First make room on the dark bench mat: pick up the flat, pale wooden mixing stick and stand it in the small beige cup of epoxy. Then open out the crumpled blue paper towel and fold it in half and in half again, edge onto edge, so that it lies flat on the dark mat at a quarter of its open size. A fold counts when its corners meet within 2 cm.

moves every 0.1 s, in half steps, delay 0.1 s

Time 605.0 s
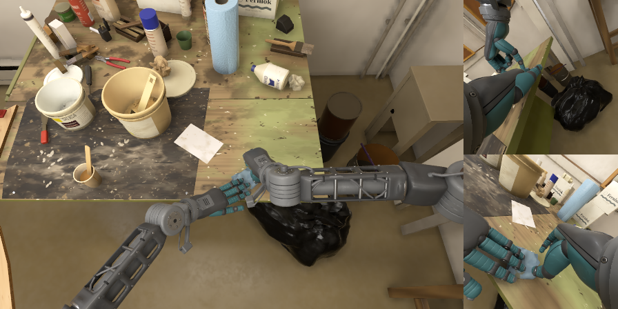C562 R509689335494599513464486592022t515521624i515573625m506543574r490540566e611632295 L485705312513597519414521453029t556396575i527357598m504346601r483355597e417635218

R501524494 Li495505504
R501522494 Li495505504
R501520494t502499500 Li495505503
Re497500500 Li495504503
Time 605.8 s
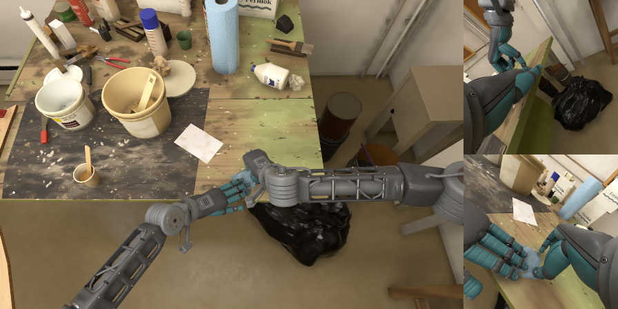C562 R509692336495599512464487592023t513520624i515573625m506543574r490540566e610633294 L485705312513597519414521453029t556396575i526358596m505346601r483355597e417635218

Li497503503
Li498502502
Rt505498501 Li498503504
Li498502503m508530523
R502514493 Li498503504
R501512492 Li498504504
R501506492 Li498504505
R499500493
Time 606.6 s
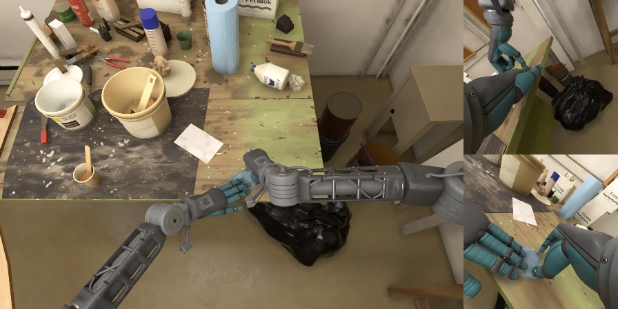C562 R509692336495599512464487592022t515521625i515573625m506543574r490540566e611633294 L485705312513597519414521453029t556396575i526357596m505346601r483355597e417635218

R499494493 Li498504505
R499488493 Li498504505
R501486494t502498500 Li498505506m507530523
R502484496t498500499 Li499504505
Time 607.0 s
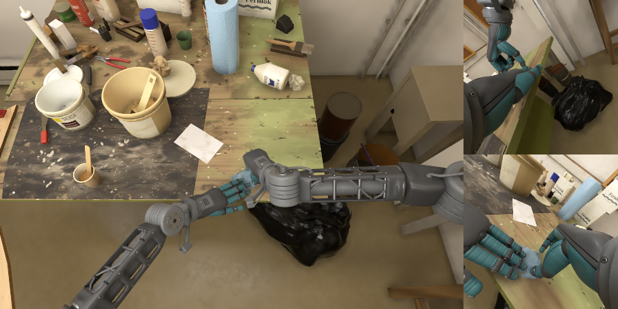C562 R509690335495599513464486592024t518519625i515573625m506543574r490540566e611632295 L485705312513597519414521453030t556396575i526357597m505346601r483355597e417635218

R505482494503500500500t497501499 L496530482i499503504
R511478489 L498526484
R521476484504500502500t498501500 L502516486
R526472482505500504500 L507506489i499502503
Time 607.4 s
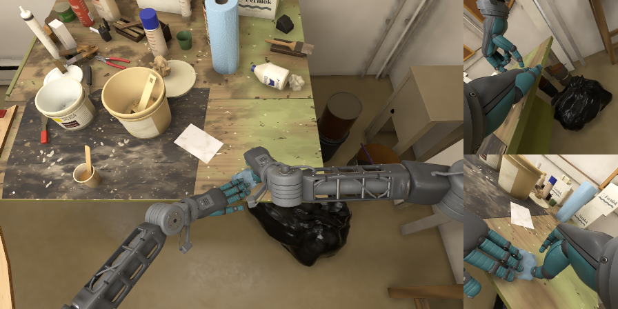C562 R510686335494599514464485592023t516520624i515573625m506543574r490540566e612631295 L485705312513597519414520453030t556396575i526357598m505346601r483355597e417635218

R529472482507500502500e532482505 L511496491i499502503
R528470481507500502500 L512492493i499500500
R528470481507500502500 L509488495i500500499m506522516
R527472479508500504500 L506484495i501500500m505517512
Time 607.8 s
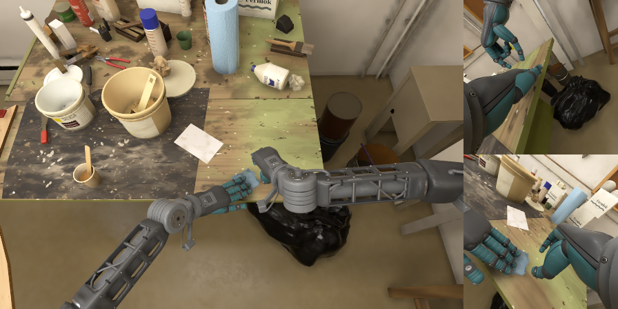C562 R515680332493598519464480591023t515520624i515573625m506543574r490540566e619628296 L487701312511598517414517453023t556396575i525360601m507355611r483355597e417634219

R525476473511500504500 L504480495i502496495m503514509
R524478466511500504500 L499474496m501505503
R525482460512500506500 L491468495m499500499
R524484459515500506500 L483460491m498492495
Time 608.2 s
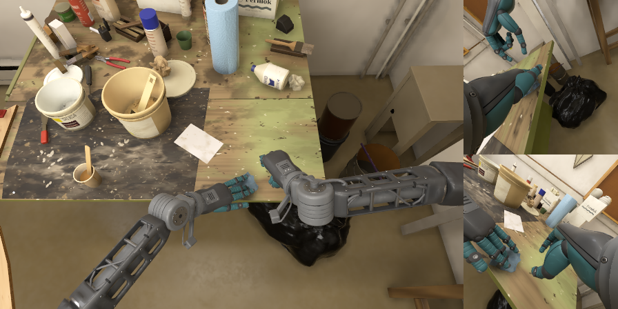C562 R521674326489596526465472589023t515520624i515573625m506543574r490540566e627627295 L487696311508599514413513453017t556396575i527360601m510368620r483355597e417632220

R522486457515502506500e520500497 L469456483i500497496m496483486
R520486457514500505500e516498498 L461456480m495482485
R519486465512500503500e514496499 L465462481
R515492473510500503500 L475472487m498494494
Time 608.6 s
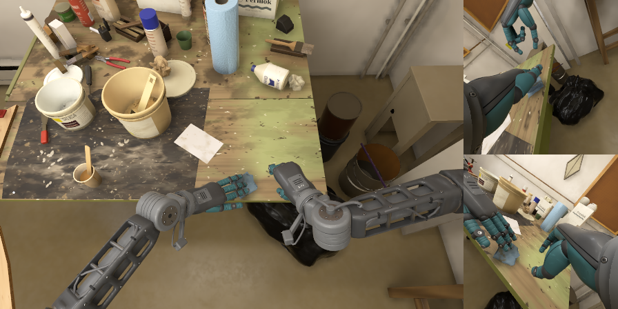C562 R524671319486593535466462586023t515520624i515573625m506543574r490540566e630627295 L482688308507599514412512454025t556397575i526360601m506352608r483355597e414627216

R507494487 L487484493
hold
R500500500500500500500
hold
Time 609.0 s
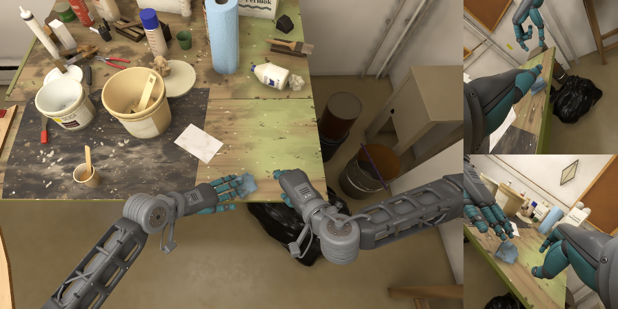C562 R526669315485591539467458584023t515520624i515573625m506543574r490540566e631628295 L478684307507599514412512454028t556396575i526360601m504346602r483355597e413624213

hold
hold
L500500500
R500502503 L498498501
R501502504 L497498502
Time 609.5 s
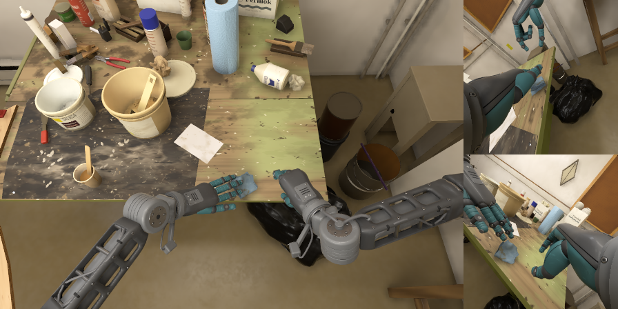C562 R526669315484591539467458584023t515520624i515573625m506543574r490540566e631628295 L479684307507599513412512454028t556396575i526360601m504346602r483355597e413624213

hold
hold
hold
L511506504500492500500
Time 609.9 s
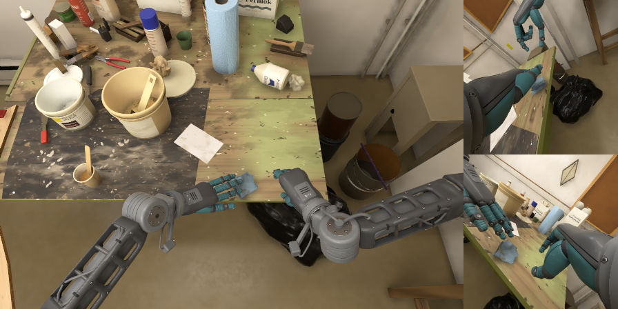C562 R526669316484591539467458584023t515520624i515573625m506543574r490540566e632628295 L478684307507599513412512454028t556396575i526360601m504346602r483355597e413624213

L523514510500484500500
L534522514500478500500
R500500500 L536528517500476500500
L528536513500482500500
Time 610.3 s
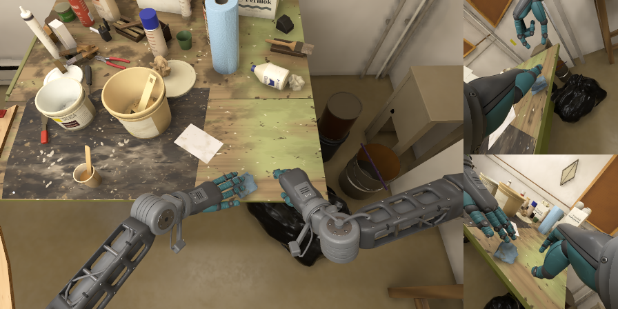C562 R526669316485591539467458584023t515520624i515573625m506543574r490540566e632628295 L482686309505599514417512446028t556396575i526360601m504346602r483355597e414626215

L516540511
L505540506
L501538504
L498538501e504510505
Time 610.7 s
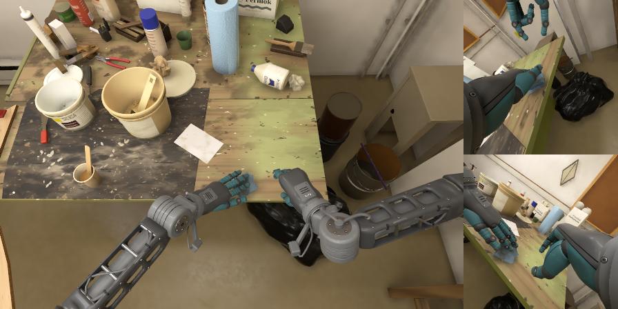C562 R526669316485591539467458584023t515520624i515573625m506543574r490540566e632628295 L486694311504599514421512439028t556396575i526360601m504346602r483355597e416630218

L497536500e504508505
L493536498e501504502
L491536495
L487530493
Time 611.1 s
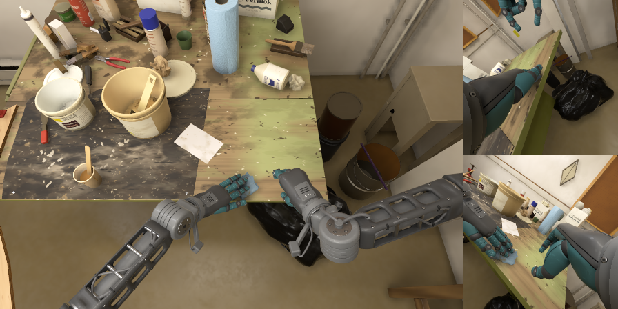C562 R526669316484591539467458584023t515520624i515573625m506543574r490540566e632628295 L485701311504599514421512439028t556396575i526359601m504346601r483355597e416632219

L483526491i500501500m500502502
L474520495i500501500
L462516497i500501500m500504505
L452514497i499502500m500505506
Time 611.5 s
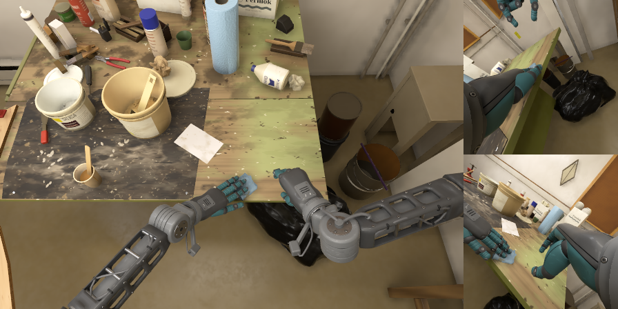C562 R526669316485591539467458584023t515520624i515573625m506543574r490540566e632628295 L483704311507598516422515440032t556396575i527355595m504344598r482355597e416632217

L449512497m500506507r500501501
L450510498m500507508
L452510500i500504503m499508510
L452510500m499509511
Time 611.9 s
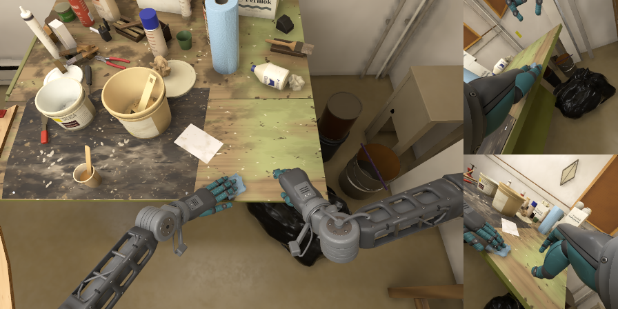C562 R526669316484591539467458584023t515520624i515573625m506543574r490540566e632628295 L475704311506598516422515440033t556396575i527355592m505343597r482355597e415630215

L453510498i500505506m498510512
L458510498m498511512
L464510495i500505506m497512513r501501501
L468510495i500505506m497513513
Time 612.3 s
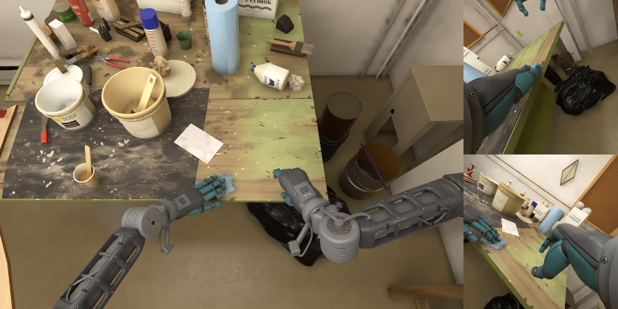C562 R526669316484591539467458584023t515520624i515573625m506543574r490540566e632628295 L466704312507598517422516440031t556396575i527356594m506343598r482355598e414628213

L469512493i500505507
L468512495i500505507m498513512r500499499
L468514495m498512512
L471514495i500504506m498512513
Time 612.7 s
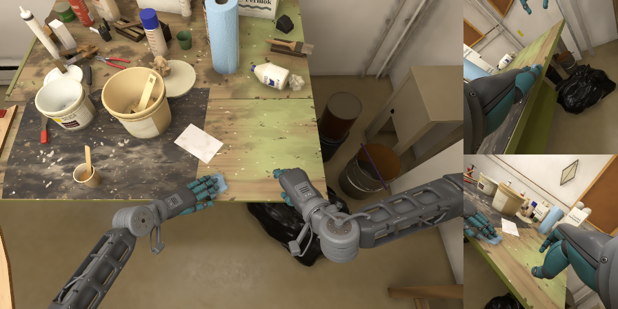C562 R526669316484591539467458584023t515520624i515573625m506543574r490540566e632628295 L461704313507598517422516440030t556396575i527356596m504345600r483356598e414628212

L471514495
L474512492m499513513
L479514493i500503504
L485514494m499513513
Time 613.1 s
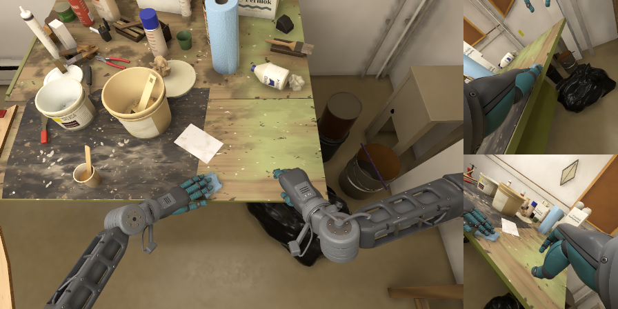C562 R526669316484591539467458584023t515520624i515573625m506543574r490540566e632628295 L457704313507598517422516440030t556396575i527356597m504346601r483355597e414627212

Li500502502
Li499502502m499513513
hold
Li499502502m499514513
R505500504t500493500i500507500 L497514492493496508500i499502502
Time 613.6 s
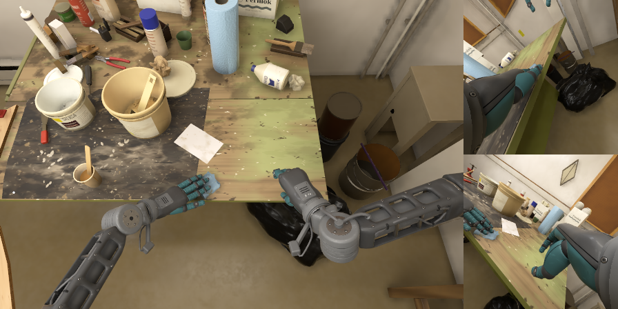C562 R526669316484591539467458584023t515520624i515573625m506543574r490540566e632628295 L456704313507598517422516440030t556396575i527357597m504346602r483355597e414627212

R515496513496502498500 L503514490493490508500i499502501
R530492525493502498500t500489500i500511500 L509514488492484506500i499502501
R541486536489502496500t500491500i500509500 L517514486492478506500i499500498
R550484545488502494500t500491500i500509500e548470493 L523514487492474506500i499499497m500512511
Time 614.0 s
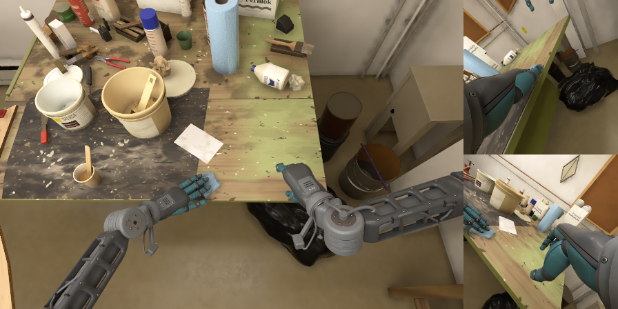C562 R530669319486592536467461586037t515511624i515583625m506543574r490540566e634627294 L457703313506598518426516435028t556396575i527358599m504348603r483355597e413626211

R553482548486504495500t500490500i500510500 L529514488492472506500i499498495
R555482548486504495500t500491500i500508500 L529516488491472505500i500496493m502511510
R555484548486504495500t500488500i500511500 L530516487491470505500i501496493
R554484547488502494500t500491500i500508500 L531514484491470505500i501500500m503510510
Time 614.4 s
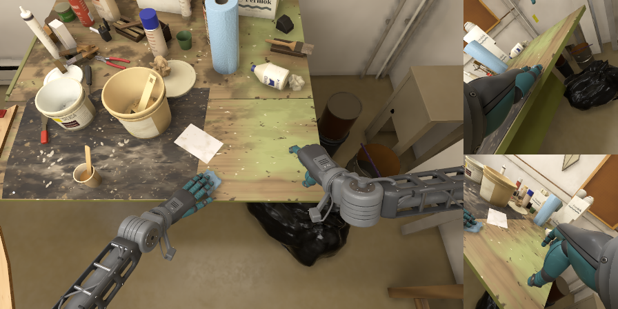C562 R541665328490595528468470590054t515499625i515595625m506543574r490540566e644622292 L462703311503598519439517422029t556396575i526355594m502348603r483355597e413624209

R551484546488502494500t500490498i500509498e534474489 L532514485491470505500i501502504
R545486538489502496500e530476489 L530514487491470505500i500502504m504510510
R531492527493502498500 L531512488491468505500i500501502m505510511
R517496512 L530512487491466505500i500501501
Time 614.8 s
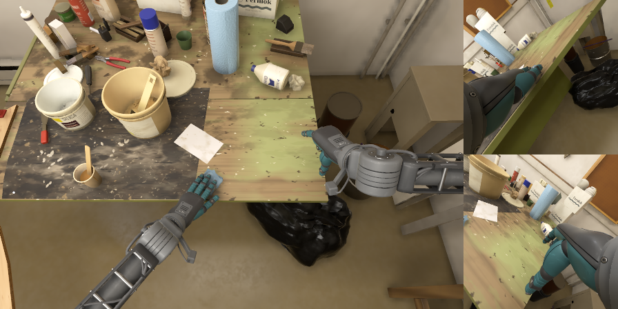C562 R551662337493598520469479593071t515488623i515605624m506543574r490540566e652617289 L468704309499598518459516410030t556396575i527356596m502347602r483355597e413626208

L530512487492466503500i500501501m505511511
R503500500 L531512488492466503500m505511511
L533512490491466502500e512540519
L533512490491466502500i500501501m505511511e516544523
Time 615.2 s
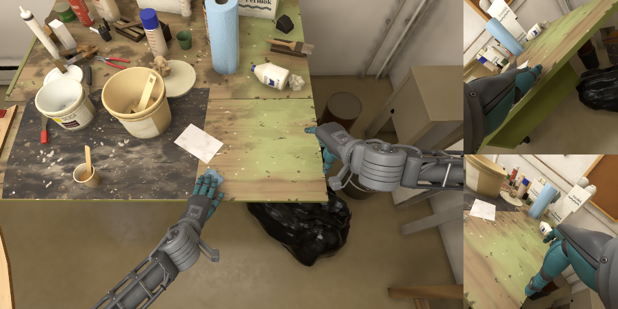C562 R551662338493598520469479593072t515487623i515606624m506543574r490540566e653616289 L474704308495598517481516403030t556396575i527356596m504346602r483355597e415633210

L531512491493466501500e518544526
L532512493493466501500m504512511e524552527
L532510495493468501500
L532512495491468502500
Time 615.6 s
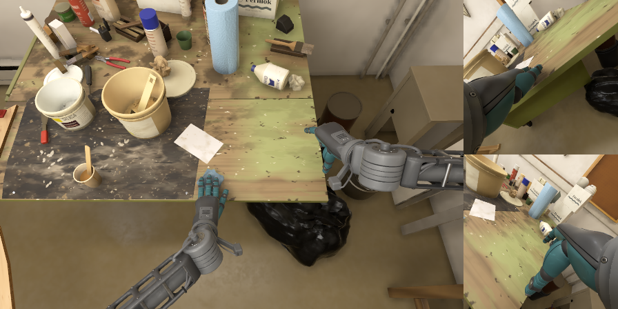C562 R551662338493598520469479593072t515487623i515606624m506543574r490540566e653616289 L479703307492598516501516401029t556396575i527357597m506347602r482355597e418639213

L532512498493468501500
L533512500492466499500m502511511
L531512501492466499500m501511511
L530512502492466499500
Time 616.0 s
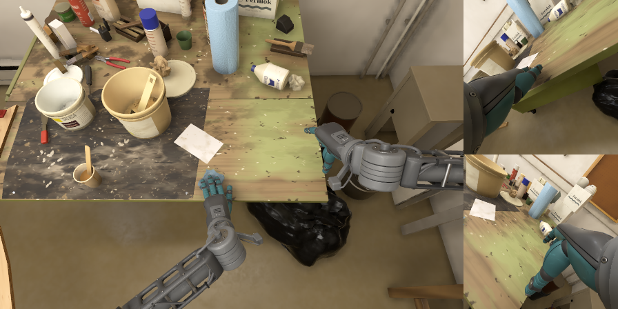C562 R551662338493598520469479593072t515487623i515606624m506543574r490540566e653616289 L485703308489598513523515404029t556396575i527357597m506346602r482355597e424650218

L529512505492468499500
L528512506492468499500m500512511
L527512509492466499500
L526512510493466498500m499512511
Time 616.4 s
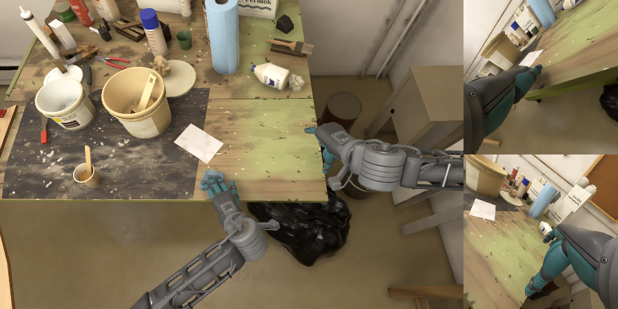C562 R551662338493598520469479593072t515487623i515606624m506543574r490540566e653616289 L490704311486598510546515413029t556396575i526357597m506346601r482355597e437662227

L526512510493466498500m499512512
L524512512492466496500i501500500m499511512e554528544
L524510514492466496500m498512512
L521510514492470496500i501500501
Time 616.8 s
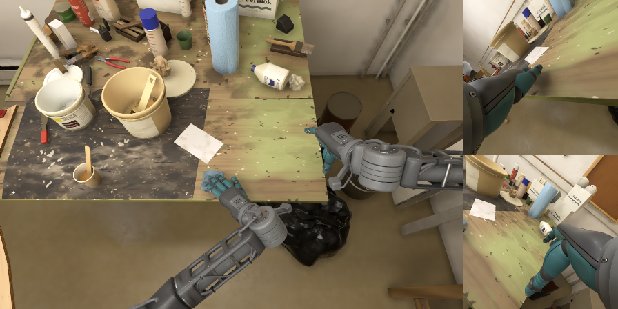C562 R551662338493598520469479593072t515487623i515606624m506543574r490540566e653616289 L494704314484598507562515423030t556396575i526356596m506346601r482355597e445667233

L516510511494476495500
L510512503494484495500m498512512
Li501500500
Li501499499
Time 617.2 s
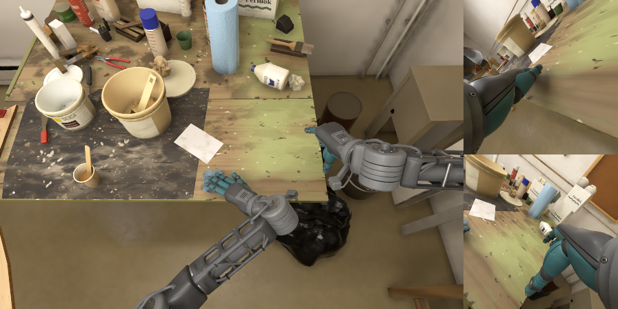C562 R551662338493598520469479593072t515487623i515606624m506543574r490540566e653617289 L497704316483598505573515433030t556396575i527356596m505346601r482355597e453670239

L501510494494498495500
Lm498513512
Li501500499r500501501
hold
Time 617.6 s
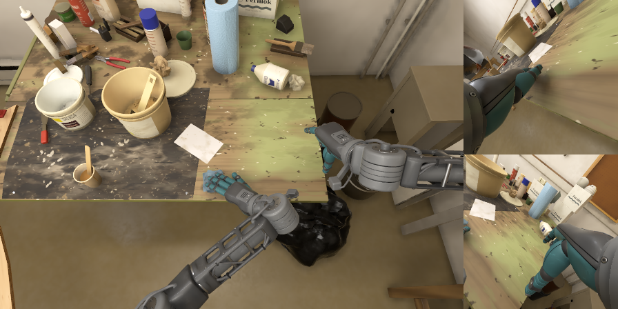C562 R551662338493598520469479593072t515487623i515606624m506543574r490540566e653617289 L497704316483598504573515433030t556396575i527355596m505346601r482355597e454670240

Lm498513512
R502502496
Li500499498
Li500499497
R502500496 Li501499497
Li501499496
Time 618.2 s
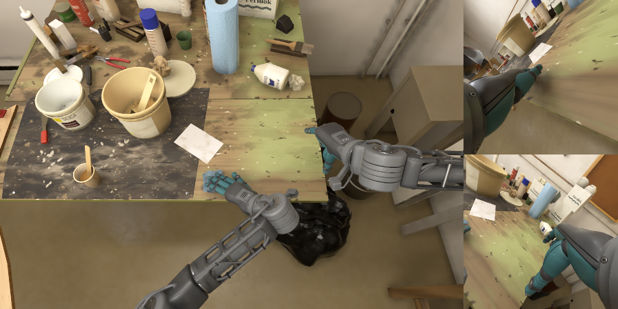C562 R552662338493598520469479593072t515487623i515606624m506543574r490540566e653617289 L497703316483598504573515433029t556396575i527356597m504347602r482355598e454670240

Li501498494m499512512
Li501497493
Li500501500m499512512
Li500499500
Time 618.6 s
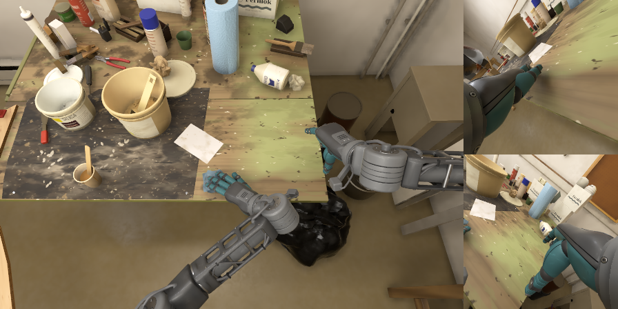C562 R552662337493598520469479593072t515487623i515606624m506543574r490540566e653617289 L497704316483598504573515433031t556396575i528354591m504346602r482355597e454670240

hold
Li499500502
Li499502504
Li499503504r500499500
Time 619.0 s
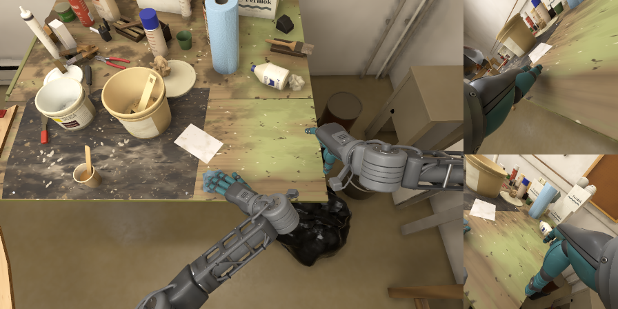C562 R552662337493598520469479593072t515487623i515606624m506543574r490540566e653617289 L497704316483598504573515433031t556396575i527354593m504346602r482355597e454670240

Li500502503
hold
hold
Li500501501r500501501
